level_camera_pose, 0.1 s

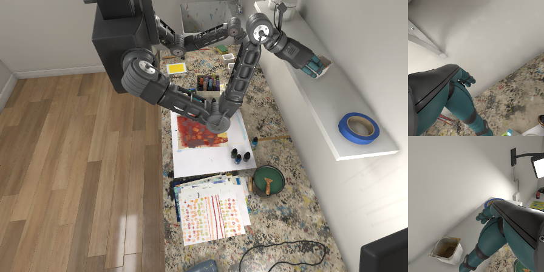R 350 467 629, 61 65 45, 59 0 -80, 96, tips 16 -9 124, 21 103 125, 4 103 125, -13 102 122. L 269 824 1120, 1 100 -1, -99 1 -11, 96, tips 15 12 123, 21 -106 124, 4 -106 125, -13 -107 122. Base. Camera 1125, 0 83 56, 100 0 0
R588617407561565545559500420096t500500500i500500500m500500500r500500500 L567706530501600499401501489096t500500500i500500500m500500500r500500500 B500500500

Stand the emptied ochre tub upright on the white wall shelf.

done
